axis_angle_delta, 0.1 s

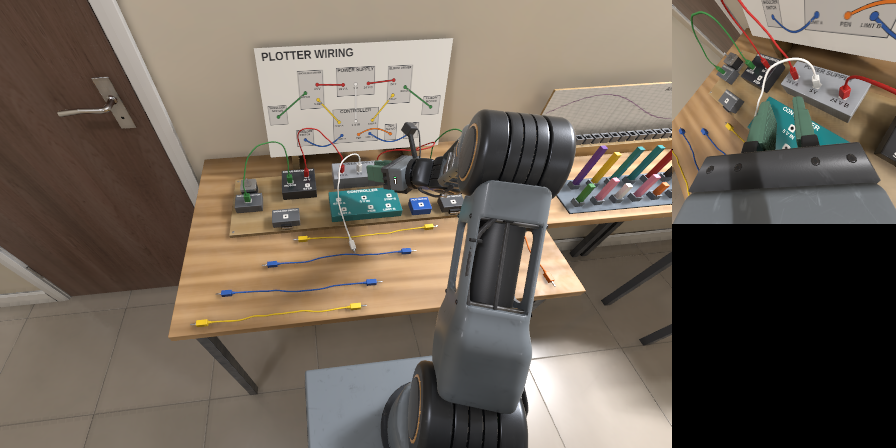R 618 -13 132, 61 68 -40, 66 -72 -21, 24. Base. Head -7 52. Camera 15 158 693, 62 -7 -78, -11 -99 0

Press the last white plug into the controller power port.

position: -2.8 1.6 -0.5; rotation: -0.20 0.94 0.28 19.8
base: 0.0 0.0 0.0
